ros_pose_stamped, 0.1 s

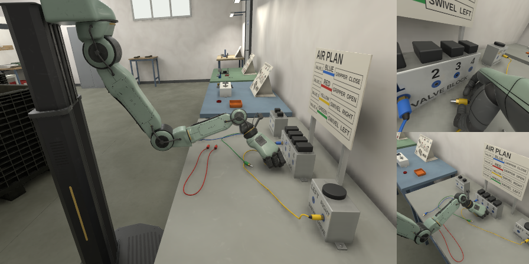R 722 -189 806, 40 8 -91, 19 -98 0, 13, tips 22 34 128, 23 79 130, 8 53 90, -13 48 79. Base. Camera 200 -975 1343, 21 90 -38, 97 -25 -5
pose: {position: {x: 0.7221, y: -0.1887, z: 0.8060}, orientation: {x: -0.974, y: -0.092, z: -0.207, w: 0.022}}
gripper: {position: 0.0129}
thumb: {thumb_x: 0.0220, thumb_y: 0.0338, thumb_z: 0.1284}
index: {index_x: 0.0233, index_y: 0.0789, index_z: 0.1304}
middle: {middle_x: 0.0082, middle_y: 0.0528, middle_z: 0.0900}
ring: {ring_x: -0.0135, ring_y: 0.0484, ring_z: 0.0795}
base: {forward: 0.0000, left: 0.0000, turn_left: 0.000}

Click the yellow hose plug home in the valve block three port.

pose: {position: {x: 0.7225, y: -0.1892, z: 0.7975}, orientation: {x: -0.973, y: -0.092, z: -0.208, w: 0.021}}
thumb: {thumb_x: 0.0219, thumb_y: 0.0338, thumb_z: 0.1284}
index: {index_x: 0.0233, index_y: 0.0789, index_z: 0.1303}
middle: {middle_x: 0.0081, middle_y: 0.0528, middle_z: 0.0903}
ring: {ring_x: -0.0135, ring_y: 0.0484, ring_z: 0.0794}
